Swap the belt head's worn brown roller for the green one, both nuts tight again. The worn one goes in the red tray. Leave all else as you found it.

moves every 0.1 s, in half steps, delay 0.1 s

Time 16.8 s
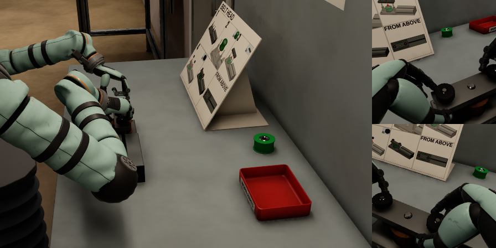C527 R456648536490581557598500518021t512516605i512564605m505537563e465631440 L451648561510581442402500482022t513483605i513435605m506463562e351629582

R527498424e520490424 L525498425
R494496426e501504440 L492494427
R466492460t496508499e486516483 L464492457t505493500
R460498519e480520537 L460496519t502497500
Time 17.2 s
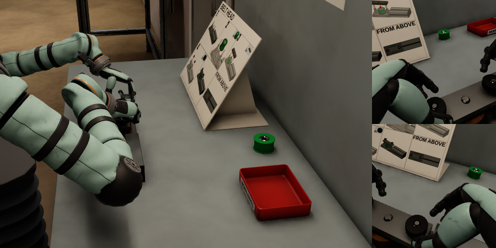C527 R459648528490581558598500518024t513513605i512562605m505537563e468629430 L454648553510581442402500482023t511486604i513438605m506463562e356630580

R470502571t500501500e482510574 L471502570
R503498569e499492557 L505502568
R532494538e517478517 L534496540
R540494476e526482464 L538494478
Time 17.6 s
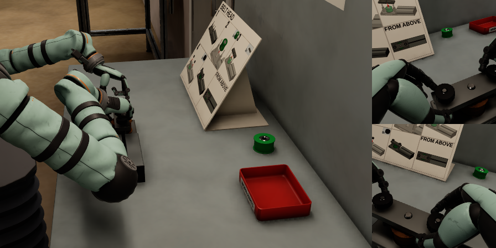C527 R456648536490581557598500518021t512517605i512564605m505537563e465631440 L451648561510581442402500482021t513483604i513436606m506463562e351629582

R527498424e520490424 L525498425
R495498427e501504440 L493494429
R466492460502500499500t495508499e486516483 L464492457t505493500
R460496519t498504499e480520537 L460496519
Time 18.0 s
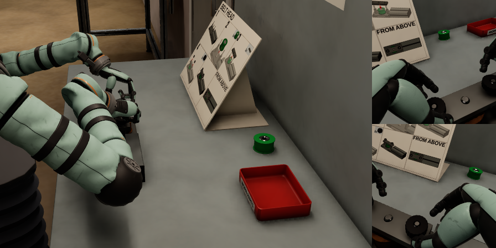C527 R459648528490581558598500518023t514513605i512562605m505537563e468629430 L455647553510581442402500482023t512486604i513438605m506463562e356630580

R471502570e482510574 L472502571t500499500
R503500569t501500500e499492557 L505502568
R531496537e517478517 L532496538
R540494476e524480465 L538494478
